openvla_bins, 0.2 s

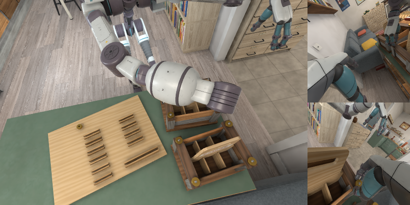R 302 12 674, 9 49 87, 76 -59 26, 21, tips 23 36 153, 33 77 154, 9 79 154. L 512 -304 684, 8 50 86, -34 -80 49, 119, tips 21 14 152, 30 -130 154, 6 -130 154. Camera 1523, -7 -50 -86

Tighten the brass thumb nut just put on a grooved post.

129 128 128 132 146 161 7 129 141 123 127 121 126 127 122 125 128 128 128 128 128 128 255 128 128 128 128 128 128 128 128 128
